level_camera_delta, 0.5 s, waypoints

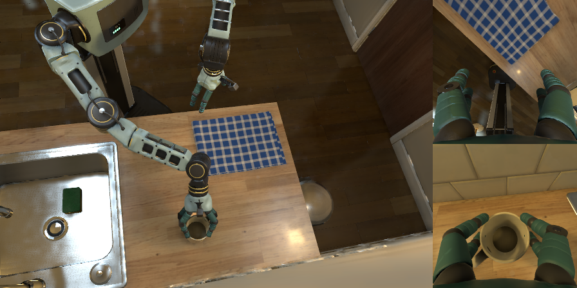R 60 1041 144, 5 68 -73, -100 0 -6, 49, tips 19 -33 131, 19 32 131, -19 43 131, -19 -43 131. L 80 924 576, 0 100 0, -57 0 -82, 112, tips 19 66 131, 19 -66 131, -19 -66 131, -19 66 131. Camera 2048, 10 92 39, 99 -11 0

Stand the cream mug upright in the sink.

R434468509500487500501t500500500i500500500m500451485r500549486 L500500500500500500500
